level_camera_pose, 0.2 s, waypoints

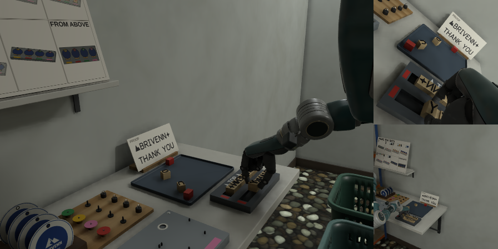R 165 369 704, -10 99 6, -82 -12 57, 10, tips 15 29 123, 15 63 125, 7 45 63, -10 43 56, -22 42 51. Base. Camera 412, -1 29 96, 100 3 0
R541592426490599506418488557010t500500500i500500500m500500500r500500500l500500500 B500500500

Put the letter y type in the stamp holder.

R541593426490599507418488556000t501508498i501490497
